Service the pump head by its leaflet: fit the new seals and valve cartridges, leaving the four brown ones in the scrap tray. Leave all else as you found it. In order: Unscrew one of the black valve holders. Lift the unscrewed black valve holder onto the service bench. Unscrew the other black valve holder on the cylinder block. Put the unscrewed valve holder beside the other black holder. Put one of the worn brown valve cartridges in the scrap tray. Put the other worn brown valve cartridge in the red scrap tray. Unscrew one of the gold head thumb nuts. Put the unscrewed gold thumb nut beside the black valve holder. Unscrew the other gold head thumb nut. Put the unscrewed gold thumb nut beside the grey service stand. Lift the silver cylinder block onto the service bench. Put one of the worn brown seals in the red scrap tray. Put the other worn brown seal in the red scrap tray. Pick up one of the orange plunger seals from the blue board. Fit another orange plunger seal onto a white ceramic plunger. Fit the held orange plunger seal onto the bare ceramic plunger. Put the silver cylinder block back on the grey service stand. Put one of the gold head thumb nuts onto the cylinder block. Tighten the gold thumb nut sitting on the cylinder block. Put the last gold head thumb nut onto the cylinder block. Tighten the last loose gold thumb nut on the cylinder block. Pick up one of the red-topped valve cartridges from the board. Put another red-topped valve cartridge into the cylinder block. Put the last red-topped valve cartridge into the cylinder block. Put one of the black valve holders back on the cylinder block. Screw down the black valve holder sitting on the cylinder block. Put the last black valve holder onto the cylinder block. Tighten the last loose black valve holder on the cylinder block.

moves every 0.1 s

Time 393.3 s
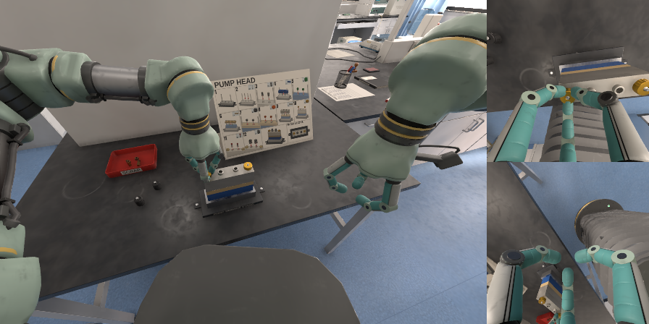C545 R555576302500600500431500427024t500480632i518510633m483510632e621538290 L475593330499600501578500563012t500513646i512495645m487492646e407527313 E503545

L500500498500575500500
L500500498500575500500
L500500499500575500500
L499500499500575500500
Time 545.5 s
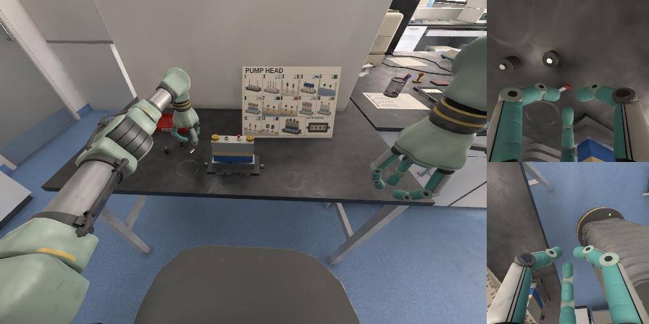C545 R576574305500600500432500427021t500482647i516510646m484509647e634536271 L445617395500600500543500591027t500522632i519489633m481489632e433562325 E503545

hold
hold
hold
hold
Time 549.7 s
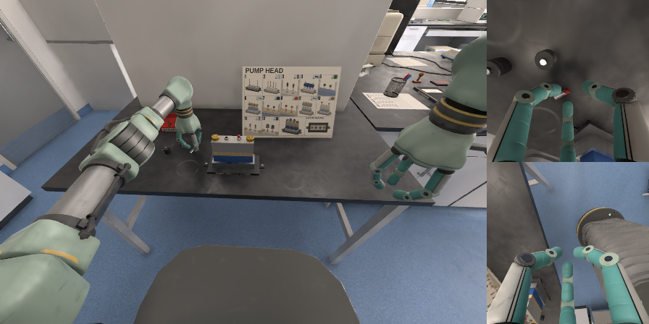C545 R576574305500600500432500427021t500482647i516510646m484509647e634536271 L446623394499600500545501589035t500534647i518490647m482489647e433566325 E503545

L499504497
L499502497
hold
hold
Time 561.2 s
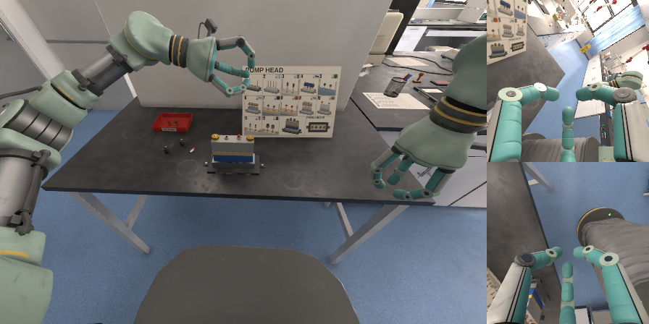C545 R576573305500600500432500427021t500482647i516510646m484509647e634535271 L503543362593536503536407490028t500522633i520489632m481489633e401548315 E503545

L458564484477492543500e495488496
L451558488478487542500e495488496
L446551491479482541500e496488496
L443544493481478539500e496488496
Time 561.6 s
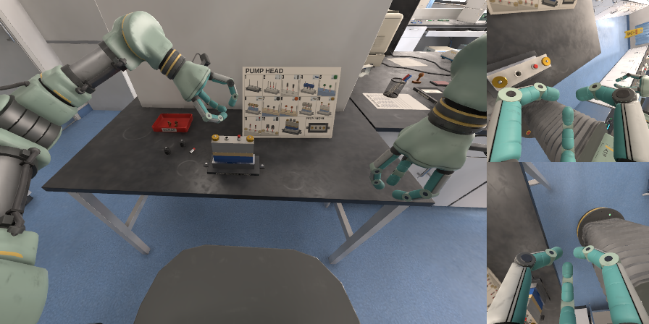C545 R576574305500600500432501427021t500482647i516510646m484509647e634536271 L487564358568574501572433519028t500522633i520489632m481489633e399545313 E503545

L442535494482475536500e496490496
L443527494484472533500e496490496
L445520494487471530500e497491497
L449515494489471528500e498490497
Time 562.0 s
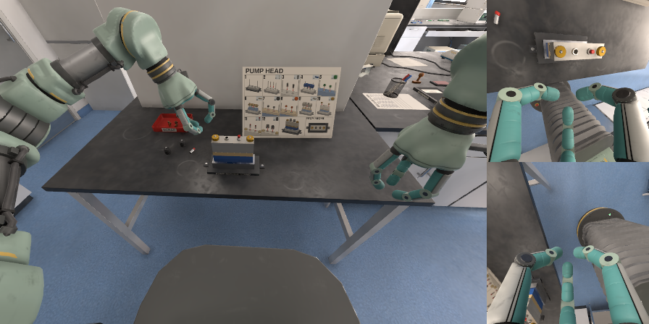C545 R576574305500600500432501427021t500482647i516510646m484509647e634536271 L468574357537593502579468552028t500522633i520489632m481489633e397543312 E503545

L453510494491472525500e498492497
L458507493493473522500e499493498
L463503493495474518500e499493498
L469501493496476515500e499493498
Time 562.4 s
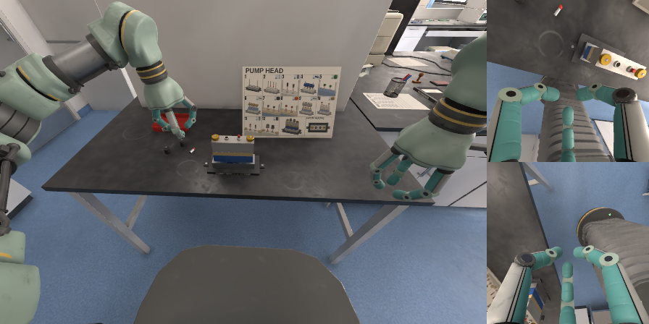C545 R576574305500600500432500427021t500482647i516510646m484509647e634536271 L455576355515599502567488573028t500522633i520489632m481489633e395540310 E503545

L474500494497479513500e500495499
L479499495498483511500e501496500
L484499496499487508500
L489499496499491506500
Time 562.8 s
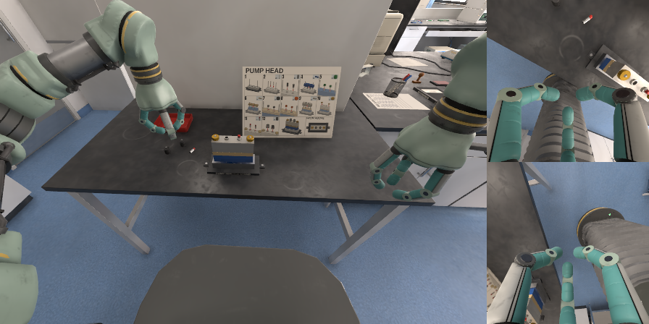C545 R576574305500600500432501427021t500482647i516510646m484509647e634536271 L447576354502600501550498587028t500522633i520489632m481489633e395538310 E503545

L493499497499494503500
hold
hold
hold
hold
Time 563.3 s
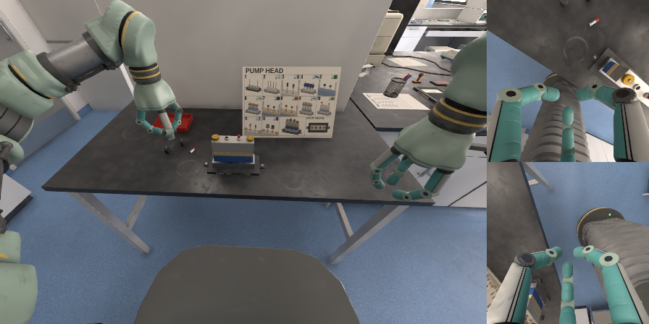C545 R576574305501600500432501427021t500482647i516510646m484509647e634536271 L446576353500600500546500589028t500522633i520489632m481489633e395538309 E503545

B505500500
B514500500
B525501501
B535501501
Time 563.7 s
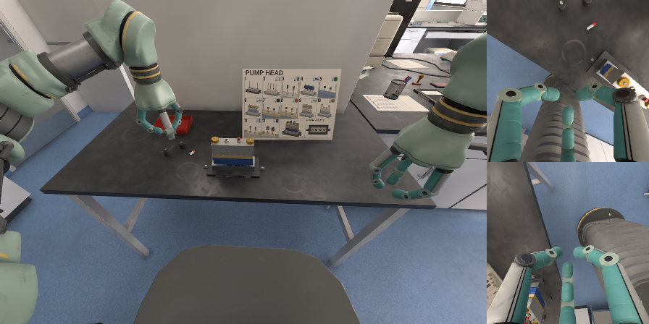C545 R576574306500600501432501427021t500482647i516510646m484509647e634536273 L446576354500600501546500589028t500522633i520489632m481489633e395538312 E503545

B543501501
B547501502
B549501502
B548501501
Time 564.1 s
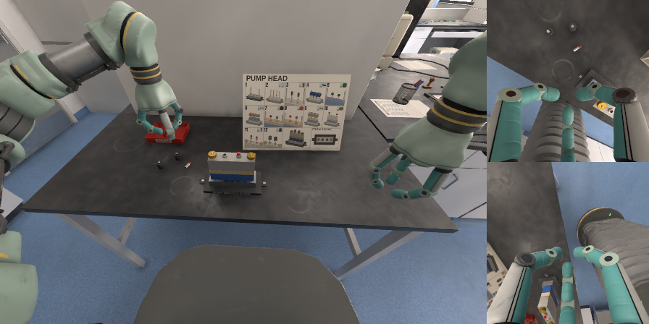C545 R576574305501600500432500427021t500482647i516510646m484509647e634536271 L446577353500600500546500589028t500522633i520489632m481489633e395538309 E503545

B543501501
B535501501
B526500501
B515500501
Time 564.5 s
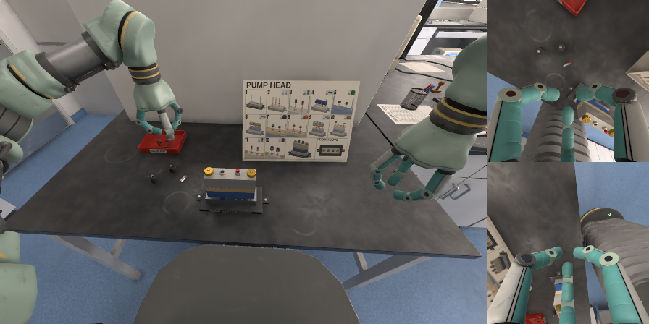C545 R576574304501600500432500427021t500482647i516510646m484509647e634536269 L446577352500600500546500589028t500522633i520489632m481489633e394538308 E503545

hold
hold
hold
hold
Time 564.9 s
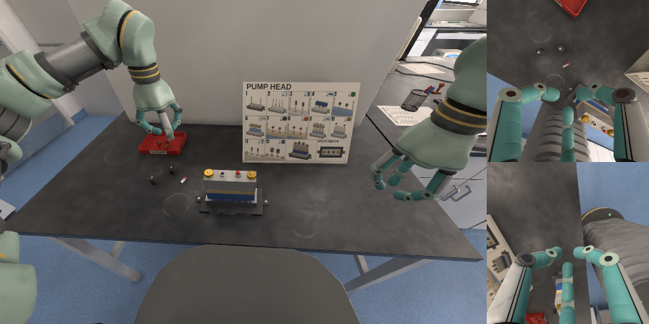C545 R576574305500600501432501427021t500482647i516510646m484509647e634536271 L446576353500600500546500589028t500522633i520489632m481489633e394538310 E503545

hold
hold
hold
hold
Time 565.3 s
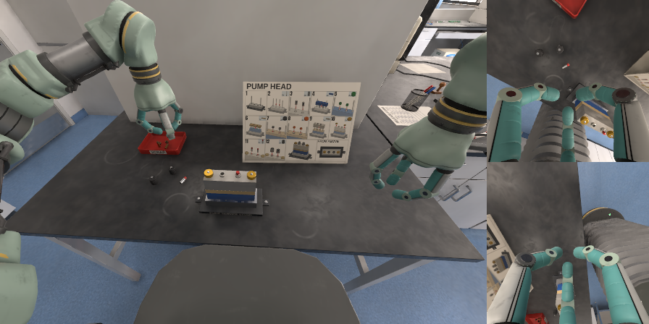C545 R576574305501600500432500427021t500482647i516510646m484509647e634536271 L446577353500600500546500589028t500522633i520489632m481489633e395538309 E503545

L499504498
L500511499
L500524499
L500535499
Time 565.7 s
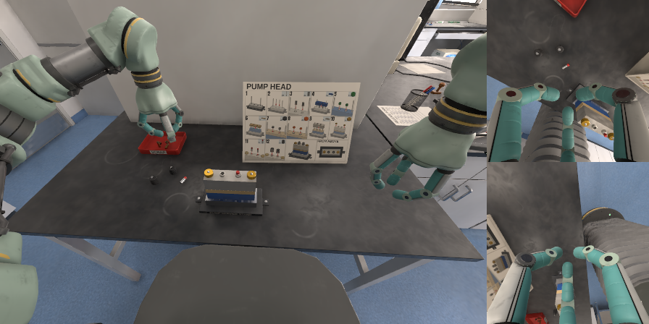C545 R576574305500600500432501427021t500482647i516510646m484509647e634536271 L446580353500600500546500589028t500522633i520489632m481489633e394540310 E503545

L501548499
R499499499 L501558499
L501565499500501500500
L501568499
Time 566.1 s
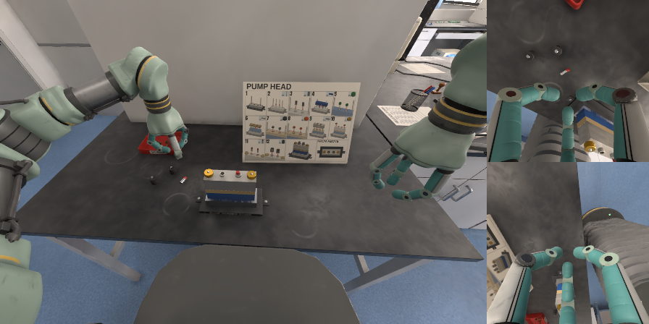C545 R576574305500600500432501427021t500482647i516510646m484509647e634536271 L446597353500600500547500588028t500522633i520489632m481489633e393551310 E503545

L501564498
L500557498
L499546499e501533497
L499535500
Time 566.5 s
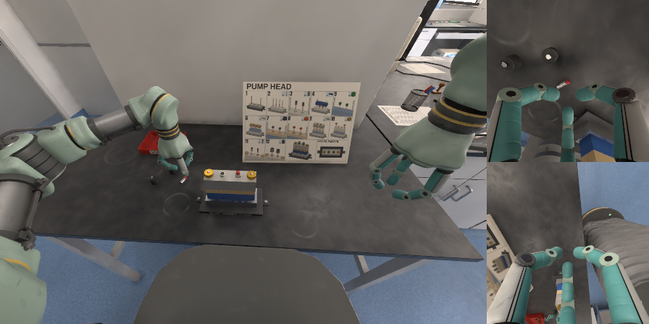C545 R576574305500600500432501427021t500482647i516510646m484509647e634536271 L447617353499600500547501588028t500522633i520489632m481489633e392563309 E503545

L500521500
hold
hold
hold
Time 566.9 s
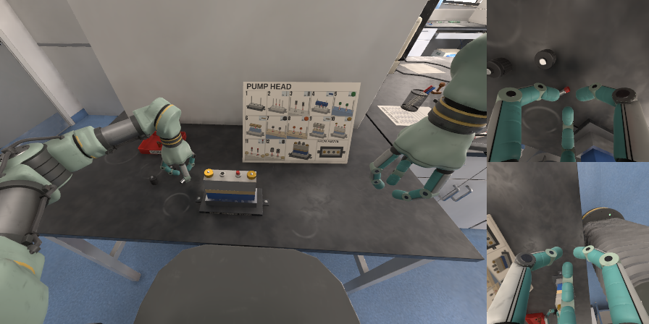C545 R576574305500600500432501427021t500482647i516510646m484509647e634536271 L447622354500600500547500588028t500522633i520489632m481489633e393568308 E503545

hold
L499502500
L498505501500501500500
L498510501
L499512500
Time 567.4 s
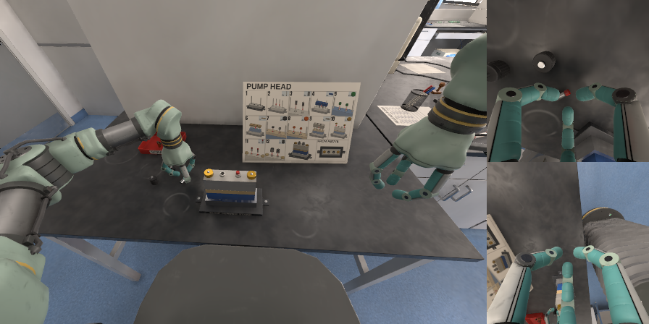C545 R576574305500600500432501427021t500482647i516510646m484509647e634536271 L446624354500600500548501588028t500522633i520489632m481489633e393568308 E503545

L499513500
L499511499
L499509499
L499506499
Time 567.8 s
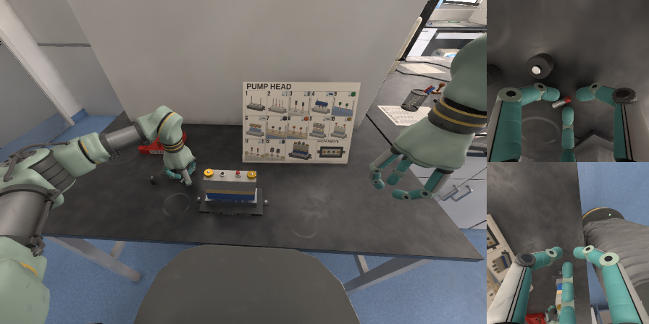C545 R576574305500600500432501427021t500482647i516510646m484509647e634536271 L446628354499600500548500588028t500522633i520489632m481489633e393571308 E503545

hold
hold
hold
L500500498t500495500i497502500m504502500
L501500498i496502500
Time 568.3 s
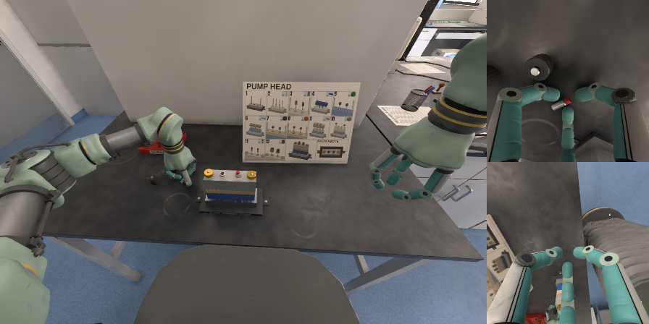C545 R576574305500600500432501427021t500482647i516510646m484509647e634536271 L446629354500600500548500588025t500520633i518489632m482490633e393571308 E503545

Lt500495500m504503500
Lt500496500i496502500m504503500
Lt500497500i496502500m504503500
Lt500497500i496502500m504502500
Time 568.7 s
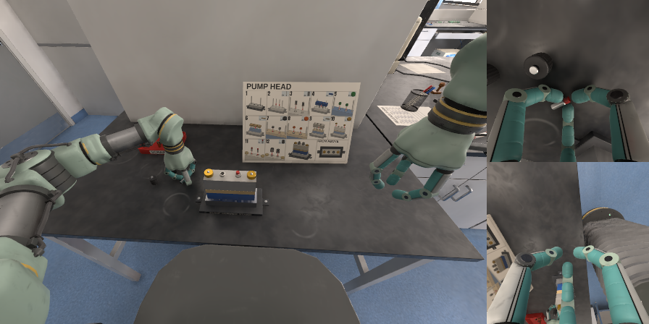C545 R576574305500600500432501427021t500482647i516510646m484509647e634536271 L446629354500600500548500588014t500515632i514492632m487493632e393571308 E503545

Lt500497500i496502500m504502500
Lt500496500i496502500m504502500
Lt500496500i496502500m504502500
Lt500496500i501500500m500499500
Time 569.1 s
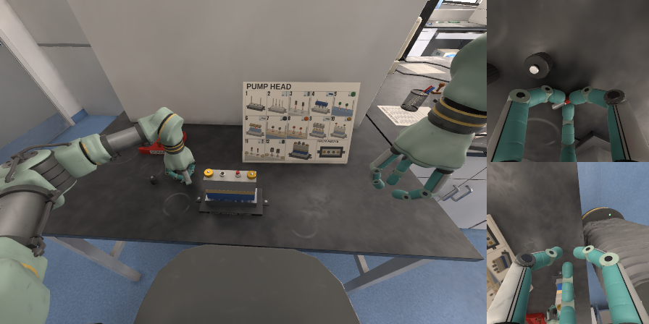C545 R576574305500600500432501427021t500482647i516510646m484509647e634536271 L446629354500600500548500588008t500511633i511493633m489494633e393571308 E503545

Lt500501500i499500500m501500500
Lt500499499i496502498m504502498
Lt500498498i494503497m506503497
hold
Lm505502497
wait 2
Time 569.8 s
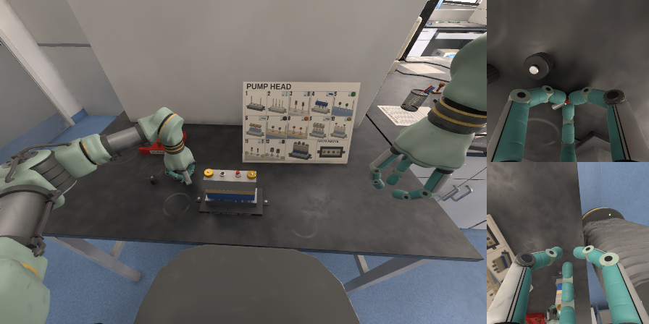C545 R576574305500600500432501427021t500482647i516510646m484509647e634536271 L446629354499600500548500588007t500510632i511494632m490495632e393571308 E503545

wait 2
L499499499
L499498499
L499497499
L500495499
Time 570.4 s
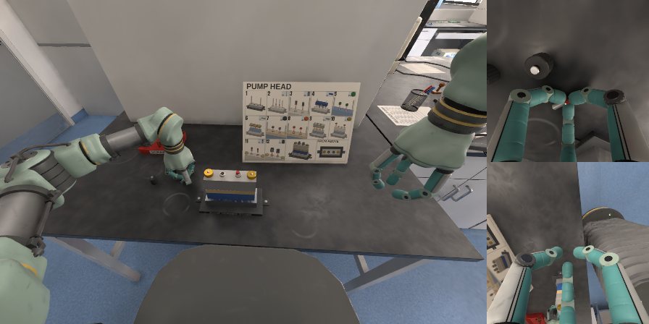C545 R576574305500600500432500427021t500482647i516510646m484509647e634536271 L446629354499600500548500588006t500510632i511494632m490495632e393571308 E503545

L500493499
L500490499
L500489499
L500487500
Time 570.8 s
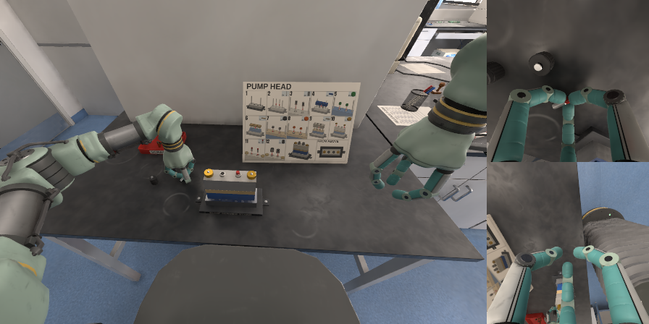C545 R576574305501600500432501427021t500482647i516510646m484509647e634536271 L446626354500600500548500588006t500510632i511494632m490495632e393570308 E503545

L499487500
L499486500
L499487499
L500490499
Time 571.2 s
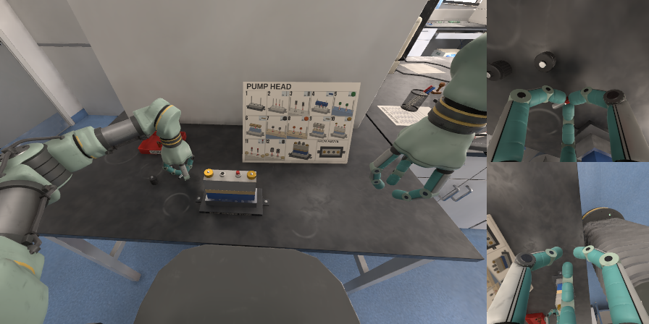C545 R576574305501600500432501427021t500482647i516510646m484509647e634536271 L446623354500600500548500588006t500510632i511494632m490495632e393567308 E503545

hold
hold
hold
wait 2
L500495499501501498500
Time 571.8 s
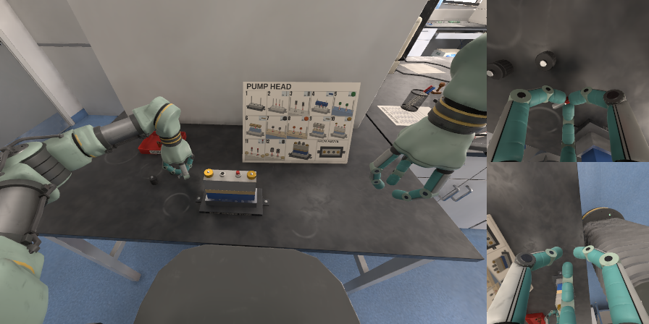C545 R576574305500600500432501427021t500482647i516510646m484509647e634536271 L446622354500600500548500588006t500510632i511494632m490495632e393567309 E503545

L500492499502502496500
L499487498504503494500
L499483498505505492500
L500479497506506490500
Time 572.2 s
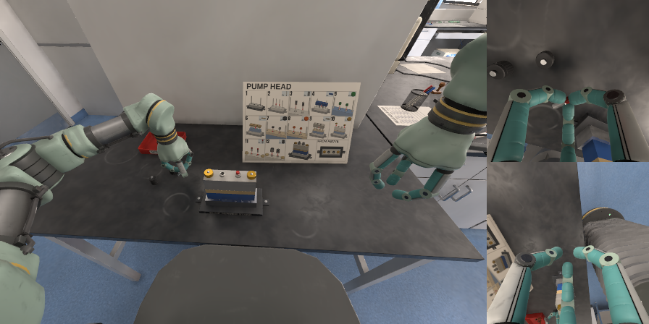C545 R576574305500600500432500427021t500482647i516510646m484509647e634536271 L446618354506600504551493586006t500510632i511494632m490495632e390567307 E503545

L501475496507508487500
L501473496508509486500
L501472496508509485500
L501472496508509485500
